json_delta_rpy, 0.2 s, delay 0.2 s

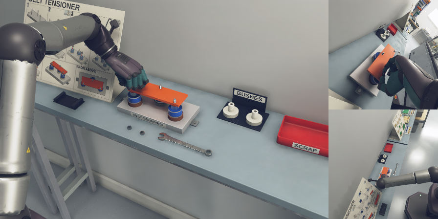R 618 78 959, 0 0 -100, 16 -99 0, 4, tips 18 33 107, 18 61 108, 7 44 74, -10 40 66, -22 39 59. Base. Camera -100 -523 1641, 64 43 -64, 52 -85 -6

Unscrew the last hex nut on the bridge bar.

{"arm": {"position": {"x": 0.7, "y": -0.7, "z": -0.2}, "rotation": {"roll": -0.1, "pitch": -0.4, "yaw": 13.8}, "grip": 0.00, "thumb": {"thumb_x": -0.1, "thumb_y": 0.7, "thumb_z": -2.2}, "index": {"index_x": 0.5, "index_y": -1.4, "index_z": -2.5}, "middle": {"middle_x": 0.0, "middle_y": 0.0, "middle_z": -1.1}, "ring": {"ring_x": 0.0, "ring_y": 0.1, "ring_z": -1.0}}}
